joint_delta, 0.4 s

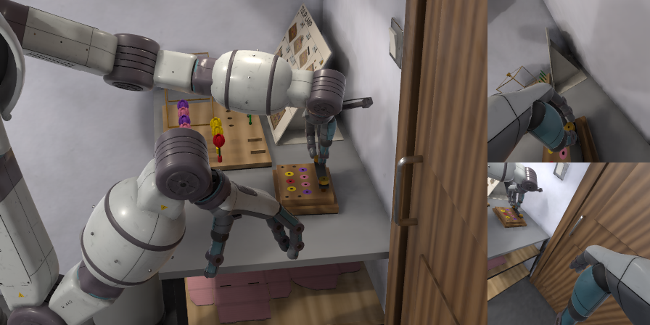R joints 16 1 38 141 21 -114 -24, 418 -407 257, 0 0 -100, 100 0 0, 119, tips 21 -13 152, 30 130 154, 6 130 155. L joints 69 7 -63 49 18 -98 111, 856 118 85, 0 0 -100, -24 -97 0, 18, tips 21 -39 153, 33 -76 154, 9 -78 155. Torso joints 553. Base. Camera -42 -1424 1068, 36 80 -49, 90 -42 -3

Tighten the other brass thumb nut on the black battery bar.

R501500501500501500500500 L478639435709538701220482t503468488i498515495m499516493 B500500500
